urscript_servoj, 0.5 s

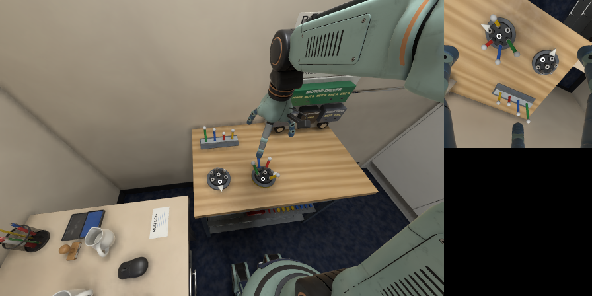R joints -3 -1 107 -1 66 -86, 392 22 339, 0 0 -100, 0 100 0, 142, tips 0 -82 147, 71 41 147, -71 41 147. Torso joints 281. Base. Camera 50 202 726, 62 -6 -78, -10 -99 0
servoj([-0.0605, -0.0104, 1.8639, -0.0098, 1.1570, -1.5068])
rq_move(0)
set_thumb([0.000, -0.082, 0.147])
set_index([0.071, 0.041, 0.147])
set_middle([-0.071, 0.041, 0.147])
set_torso([0.281])
set_base([0.000, 0.000, 0.0000])

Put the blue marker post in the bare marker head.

servoj([-0.0608, -0.0116, 1.8645, -0.0090, 1.1572, -1.5068])
set_base([0.030, -0.001, 0.0231])
